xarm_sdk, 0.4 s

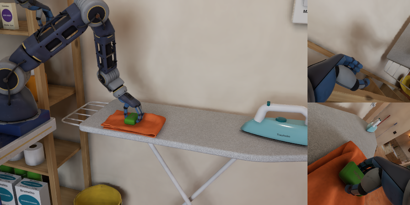R 531 -448 919, 0 0 -100, 1 -100 0, 47, tips 13 7 104, 17 67 105, 4 67 105, -11 67 102. L 519 -55 1295, 17 -3 -98, -97 18 -18, 31, tips 12 -18 104, 18 -61 105, 3 -61 105, -11 -61 103. Camera -602 -962 1465, 88 32 -36, 35 -94 0
right.set_servo_cartesian([530.8, -448.2, 919.1, -180.0, -0.1, 0.4])
right.set_gripper_position(499)
right.move_thumb(13.1, 7.0, 104.4)
right.move_index(17.4, 66.8, 105.2)
right.move_middle(4.0, 67.1, 104.9)
right.move_ring(-10.7, 67.0, 102.4)
left.set_servo_cartesian([519.0, -55.0, 1295.1, -169.9, 0.1, -100.4])
left.set_gripper_position(325)
left.move_thumb(12.4, -17.7, 104.0)
left.move_index(17.8, -61.4, 105.0)
left.move_middle(3.3, -60.8, 105.2)
left.move_ring(-10.8, -61.3, 102.6)

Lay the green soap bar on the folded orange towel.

right.set_servo_cartesian([530.7, -448.1, 919.3, -180.0, -0.1, 0.5])
right.set_gripper_position(521)
right.move_thumb(13.1, 5.0, 104.2)
right.move_index(17.4, 69.0, 105.3)
right.move_middle(4.0, 69.3, 104.9)
right.move_ring(-10.7, 69.1, 102.5)
left.set_servo_cartesian([518.8, -54.9, 1295.3, -169.9, 0.1, -100.4])
left.set_gripper_position(322)
left.move_thumb(12.2, -17.5, 104.1)
left.move_index(17.8, -60.8, 105.0)
